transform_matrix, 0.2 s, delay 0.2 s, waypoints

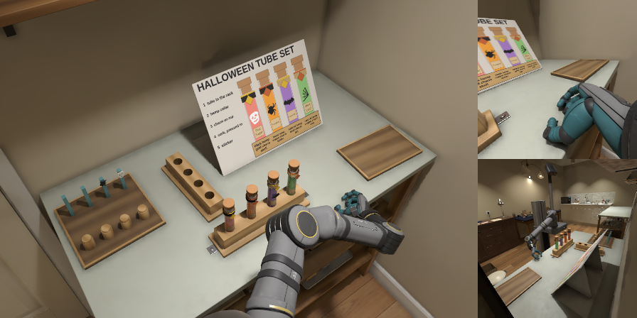R 332 -503 5, 76 27 -59, 35 -94 2, 14, tips 14 21 91, 14 58 91, 5 36 62. Base. Camera -68 138 960, 55 -39 -74, -57 -82 0
matrix: 0.544 0.349 0.763 0.332 0.220 -0.937 0.272 -0.503 0.809 0.020 -0.587 0.005; gripper: 0.014; thumb: 0.014 0.021 0.091; index: 0.014 0.058 0.091; middle: 0.005 0.036 0.062
base: 0.000 0.000 0.000

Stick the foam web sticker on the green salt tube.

matrix: 0.544 0.355 0.760 0.331 0.226 -0.935 0.275 -0.504 0.808 0.022 -0.589 0.002; thumb: 0.015 0.021 0.090; index: 0.014 0.058 0.092
